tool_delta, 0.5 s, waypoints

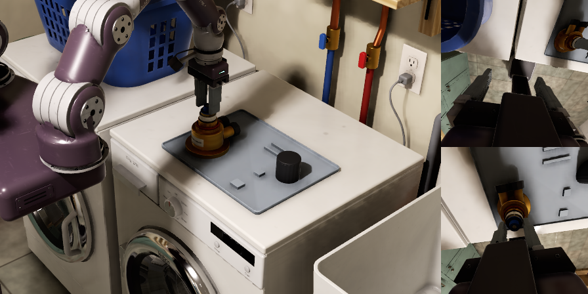R -13 903 1543, 0 100 0, 66 0 -75, 38. L -241 740 1665, 0 100 0, 65 0 -76, 94. Base. Camera 1031, 1 55 83, 100 -2 0

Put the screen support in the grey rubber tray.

R500500498500500500479 B500500500
